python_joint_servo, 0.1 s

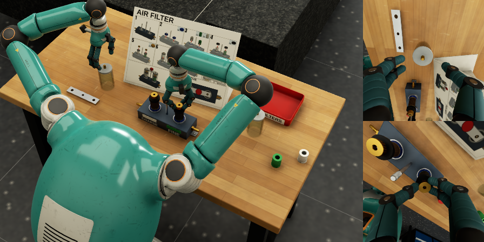R joints 150 56 -93 115 121 -80 130, 395 -42 966, 0 0 -100, 71 -70 0, 16, tips 0 -17 144, 12 16 145, -12 17 146. L joints 121 95 -67 114 -67 102 50, 437 307 988, 0 0 -100, 100 0 0, 74, tips 0 46 145, 12 -45 146, -12 -45 146. Torso joints 355. Base. Camera -653 -660 2337, 55 32 -77, 50 -86 0
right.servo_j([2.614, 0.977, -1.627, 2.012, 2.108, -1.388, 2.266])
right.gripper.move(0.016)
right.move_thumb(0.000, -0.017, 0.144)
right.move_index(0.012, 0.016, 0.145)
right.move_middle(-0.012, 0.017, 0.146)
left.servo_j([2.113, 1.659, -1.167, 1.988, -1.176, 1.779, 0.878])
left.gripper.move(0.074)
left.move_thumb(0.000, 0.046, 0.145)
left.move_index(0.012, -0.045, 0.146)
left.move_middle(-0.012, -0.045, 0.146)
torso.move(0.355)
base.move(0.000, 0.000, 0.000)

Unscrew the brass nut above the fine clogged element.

right.servo_j([2.537, 0.978, -1.533, 2.012, 2.069, -1.446, 1.776])
right.gripper.move(0.000)
right.move_thumb(0.000, 0.017, 0.122)
right.move_index(0.012, -0.010, 0.132)
right.move_middle(-0.012, -0.010, 0.132)
left.servo_j([2.112, 1.658, -1.168, 1.988, -1.177, 1.778, 0.878])
left.gripper.move(0.075)
left.move_index(0.012, -0.046, 0.146)
left.move_middle(-0.012, -0.046, 0.146)
